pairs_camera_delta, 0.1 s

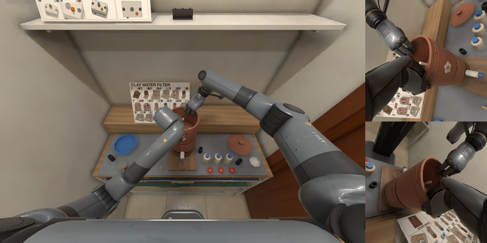R 59 -59 745, -17 36 92, -67 64 -37, 1, tips 17 39 123, 24 56 124, 6 56 124, -14 62 120. L -54 43 659, -34 51 79, -60 52 -60, 1, tips 17 -40 123, 24 -57 125, 6 -57 124, -14 -42 56. Base. Head 0 50. Camera 878, 0 -64 -77

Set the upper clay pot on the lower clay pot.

R: position x=+1 y=+1 z=-1 rotation rx=+0.2 ry=+0.3 rz=+0.1 grip=-1 thumb thumb_x=+3 thumb_y=+27 thumb_z=-13 index index_x=-1 index_y=-14 index_z=-6 middle middle_x=+0 middle_y=-9 middle_z=-5 ring ring_x=+0 ring_y=-2 ring_z=-1 | L: position x=+0 y=+2 z=-2 rotation rx=-0.1 ry=-0.1 rz=+0.2 grip=-1 thumb thumb_x=+5 thumb_y=-28 thumb_z=-14 index index_x=-1 index_y=+16 index_z=-7 middle middle_x=+0 middle_y=+11 middle_z=-5 ring ring_x=+0 ring_y=+0 ring_z=+0 | base forward=+0 left=+0 turn_left=+0.0 | head pan=+0.2 tilt=+0.0
